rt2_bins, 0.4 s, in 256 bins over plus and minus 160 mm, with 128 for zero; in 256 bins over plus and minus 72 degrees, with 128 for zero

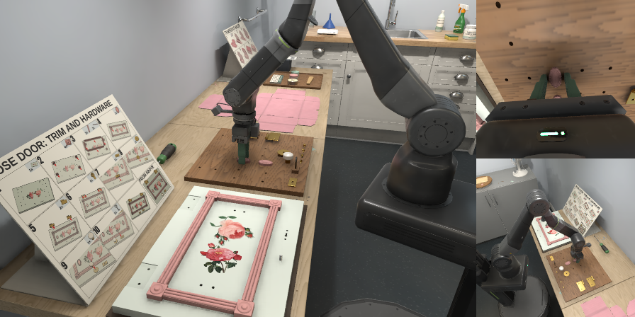R 548 67 15, 0 0 -100, 35 -94 -1, 35. Base. Camera -24 922 545, 51 -73 -46, -82 -57 0

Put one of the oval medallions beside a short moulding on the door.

0 128 128 128 128 128 128 255 128 128 128
